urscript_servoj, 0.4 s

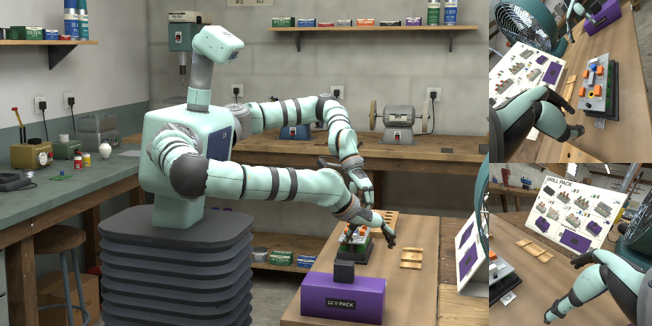R joints 64 77 -60 100 -95 43 -159, 559 -234 98, -9 50 -86, 99 17 0, 81, tips 13 -10 103, 18 89 104, 3 90 105. L joints 95 57 -87 113 79 -55 63, 503 61 91, 1 1 -100, -76 65 0, 14, tips 12 -21 104, 13 -58 106, 5 -37 62. Torso joints 230. Base. Camera 727 -1658 542, -31 93 -18, 95 31 0
servoj([1.1159, 1.3522, -1.0408, 1.7409, -1.6515, 0.7425, -2.7702]) # right
rq_move(0) # right
set_thumb([0.013, -0.010, 0.103]) # right
set_index([0.018, 0.089, 0.104]) # right
set_middle([0.003, 0.090, 0.105]) # right
servoj([1.6602, 1.0003, -1.5202, 1.9713, 1.3835, -0.9668, 1.0956]) # left
rq_move(211) # left
set_thumb([0.012, -0.021, 0.104]) # left
set_index([0.013, -0.058, 0.106]) # left
set_middle([0.005, -0.037, 0.062]) # left
set_torso([0.230])
set_base([0.000, 0.000, 0.0000])

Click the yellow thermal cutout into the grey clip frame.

servoj([1.1141, 1.3492, -1.0427, 1.7383, -1.6531, 0.7409, -2.7704]) # right
servoj([1.6024, 1.1329, -1.5193, 1.9131, 1.7076, -0.7721, 0.3995]) # left
rq_move(204) # left
set_thumb([0.013, -0.019, 0.104]) # left
set_index([0.013, -0.060, 0.105]) # left
set_middle([0.005, -0.036, 0.062]) # left
set_torso([0.231])
set_base([0.000, 0.000, 0.0004])
